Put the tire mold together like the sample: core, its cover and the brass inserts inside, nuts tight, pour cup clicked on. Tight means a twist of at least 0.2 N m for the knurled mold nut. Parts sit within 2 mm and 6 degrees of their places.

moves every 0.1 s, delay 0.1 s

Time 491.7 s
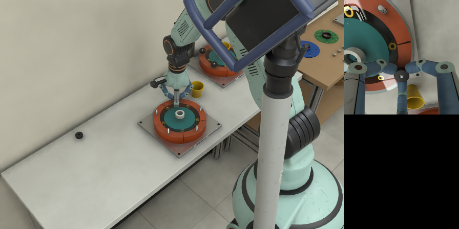C546 R506757518499600500502500600020t500482631i516507632m484511632e538626475

R500499500500511500500m503493497
R500500500500511500500m503492497
R501500500500510500500
R501500500500507500500
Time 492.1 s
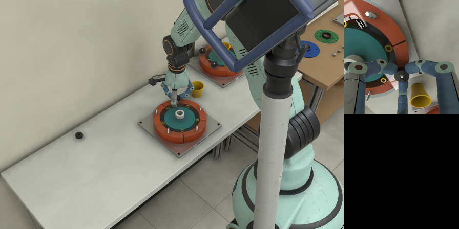C546 R506757518499600500518500598020t500483632i515506632m485512632e538626475

R500500500500505500500i491502496m503491496
R500500500500504500500
R500500500500504500500
R500500499500504500500i492503497m503490496
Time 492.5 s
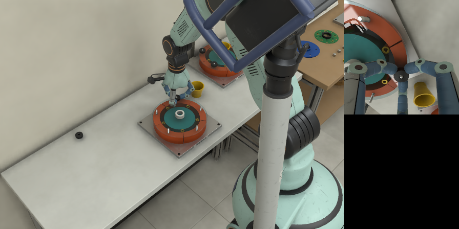C546 R506757518500600500526500596019t500483632i515506631m484512632e538626475

R501500499500504500500
R500500500500504500500
R500500500500504500500
R500500499500499500500
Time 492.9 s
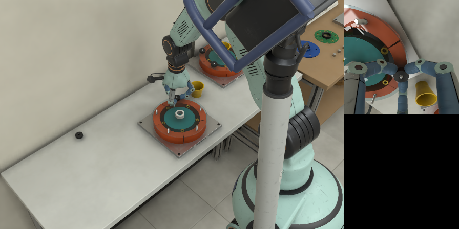C546 R506757518500600500531500595019t500483632i514506631m484512632e538626475

hold
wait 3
R500500500500500500500t500502499i496501499m502496498
Rt500499500i499500500m501500500
Rt500498500i502501500m498501500
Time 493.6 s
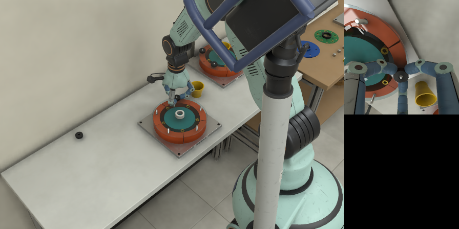C546 R506757518500600500530500596020t500482632i515506632m484513632e538626475

Rt500496500i504503500m496501500
Rt500496500m496501500
Ri504503500
Rt500498500i503502500m499500500
hold
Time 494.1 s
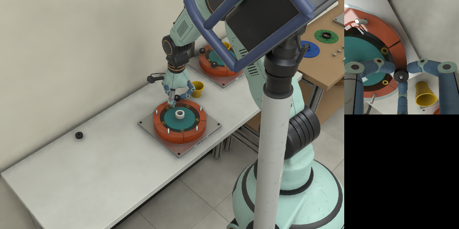C546 R506757518500600500530500595028t500478632i518509632m480514632e538626475

Rm500499500
Ri501501501
Rt500499501m499499501
Ri501502501m499499501
hold
Ri500501500m499499500
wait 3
R500500500500493500500
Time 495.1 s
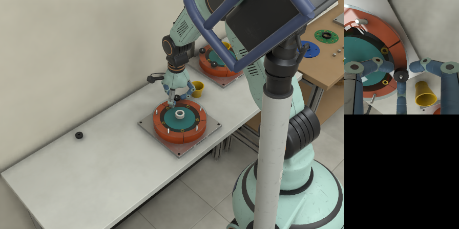C546 R506757518500600500530500595032t500476633i521512633m479512632e538626475

R501500500500481500500
R502500500500472500500
R501500501500469500500
R501500501500469500500
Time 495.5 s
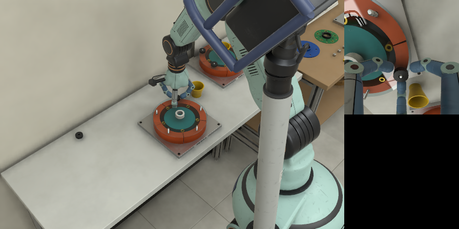C546 R506757518500600500506500600032t500476633i521513633m479512632e538626475

R501500501500469500500
R500500501500477500500
R500500501500489500500
R500500500500497500500
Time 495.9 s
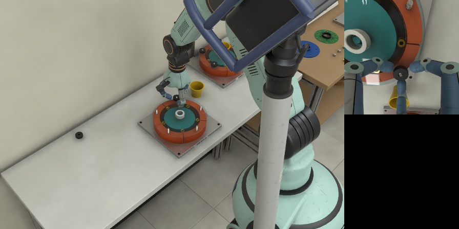C546 R507757519500600500464500593032t500476633i521512633m479512632e538626475

hold
hold
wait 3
Rt500505500i496497500m504498500
hold
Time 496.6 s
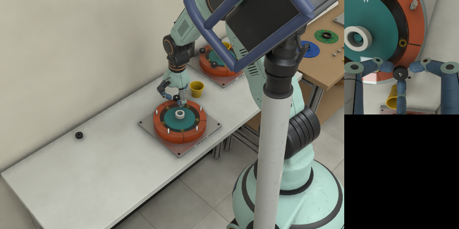C546 R507757519500600500462500592032t500476633i521512633m479512632e538626475

Rt500505500i496497500m504498500
Rt500499500i496498500m504498500
Ri496498500m504498500
Ri498499500m504498500
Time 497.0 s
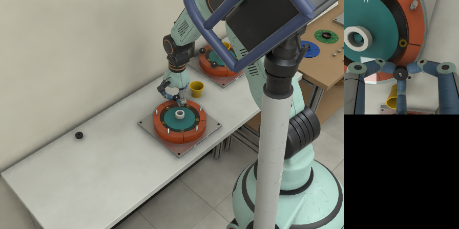C546 R507757519500600500462500592023t500479633i516509633m484510632e538626475

R501501500t500502499i498499498m502499499
Rt500508496i492495494m507496494
Rt500511494i487493491m512493491
Ri489494493m510494493
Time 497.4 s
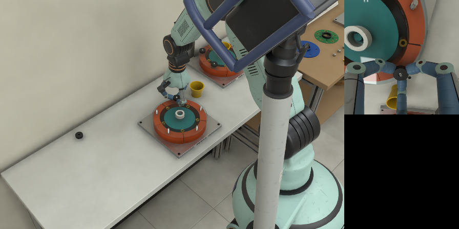C546 R507757519500600500462500592017t500481632i514508631m487508631e538626475

Rt500508496i490494493
Rm508494494
hold
R500499500i490493493
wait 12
R500499500500503500500
R500499500500507500500
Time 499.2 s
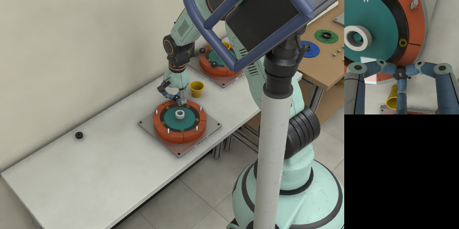C546 R507757519500600500462500592014t500482631i512508631m489507630e538626475

R500499500500510500500
R500499500501511500500t500509495i488493492m510493493
R500500500501511500500t500510494i486493490m511492492
R500500500500511500500
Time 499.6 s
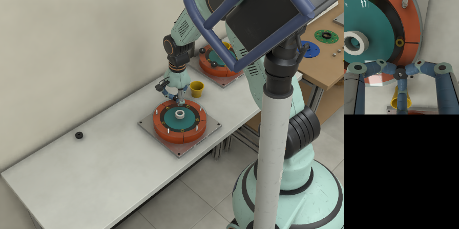C546 R507757519500600500472500596014t500482632i513507631m489508630e538626475

R500499500500511500500
R500499500500511500500m509490492
R500500500500511500500
R500500500500511500500
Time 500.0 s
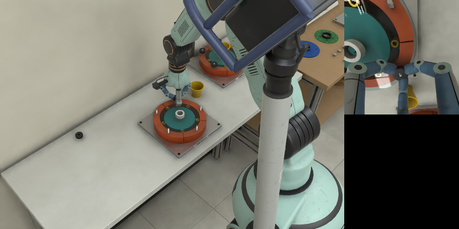C546 R507757519500600500490500599014t500482631i513505631m491509630e538626475

R500499500500511500500i485497490m508488491
R500499500500511500500
R501500500500511500500
R501500500500511500500
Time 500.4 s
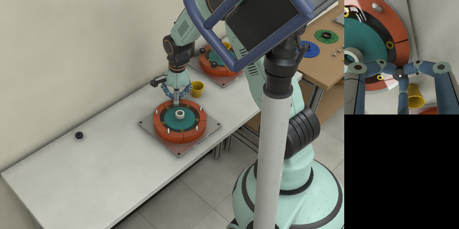C546 R507757519500600500506500600014t500482632i513504631m491510630e538626475

R501499500500511500500i484499491m507486492
R501499499500510500500t500511494i486494491m510489492
R500499499500507500500
R501499499500505500500
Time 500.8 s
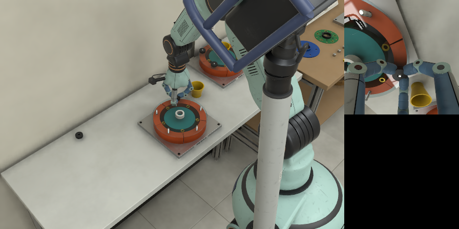C546 R507757519500600500521500598012t500483632i512504630m492510630e538626475

R501500500500504500500
R500500500500503500500
R500499500500503500500
R500500499500504500500
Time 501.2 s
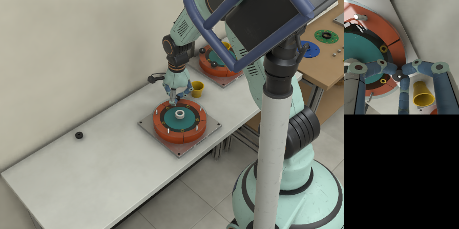C546 R506757519500600500527500596012t500483632i511502630m493511630e538626475

R500500499500504500500t500511493i487497491m509487490
R501499500500504500500
R500499500500505501500
R500500500500508501500
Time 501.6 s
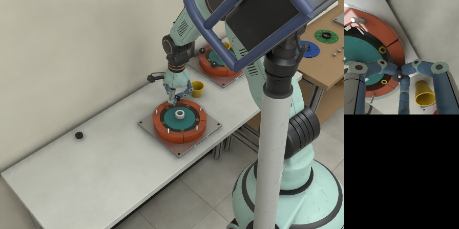C546 R506757519500600500532500595011t500483632i511502630m493511630e538626475

R500500500500510500500i487499492m508485491
R500499500500511500500
R500499500500511500500
R501499500500511500500
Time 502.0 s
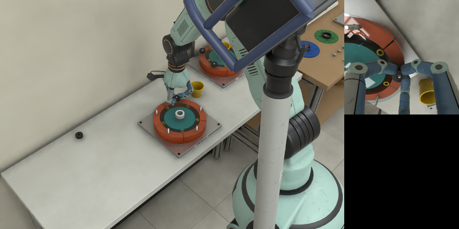C546 R506757519500600499544501590011t500483632i511501630m494512630e538626475

R500499500501509500500m506483490
Rt500513493i486500492m507482490
hold
Ri487502493m507481490
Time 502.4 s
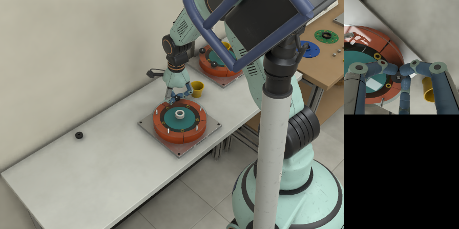C546 R506757519500600500555500584009t500484631i509500629m494512630e538626475

hold
Rt500506497i494500497m505491495
Rt500499500i500499500m501500500
Rt500498500i502501500m498501500
R502500499t500496499i503503499m496501499
Rt500491501i510509500m489503500
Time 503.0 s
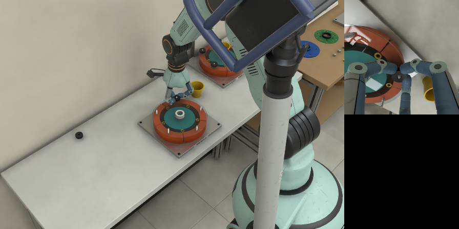C546 R506757519500600500555500584014t500482632i511500631m493514631e538626475

Rt500490502i512511501m486501502
Rt500493500i510511501m487500502
Rt500498500i504506501m493497501
Rt500501500i500502501m498497501
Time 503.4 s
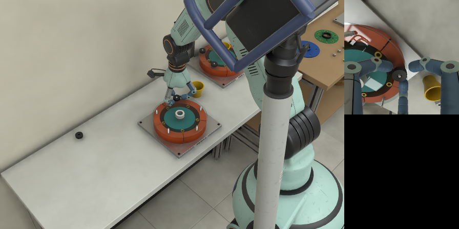C546 R506757519500600500555500584035t500473633i522511631m480515632e538626475

Rt500503500
hold
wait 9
R500500499
hold
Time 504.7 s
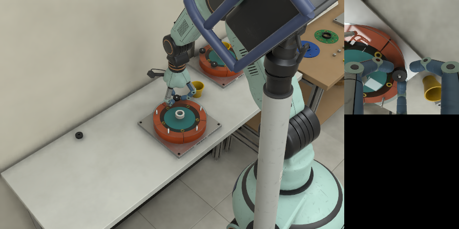C546 R506757519500600500555500584032t500476632i522512632m479512632e538626475

R500499499
R501498499
R501499499499500500500
hold
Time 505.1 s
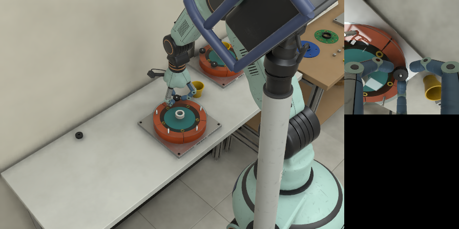C546 R507756518500600500555500584033t500476632i522512632m479512633e538625475

R500500500
hold
hold
Rt500511500i490495500m510494500
hold
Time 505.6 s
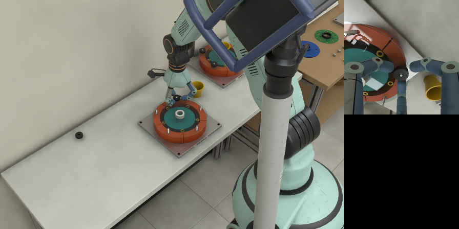C546 R507756518500600499555501584032t500476632i521512632m479512633e538626475

Rt500510500i490495500m510494500
Rt500499498i499500498m502498497
Rt500504494i493496493m509494491
Rt500508491i487493488m514491486
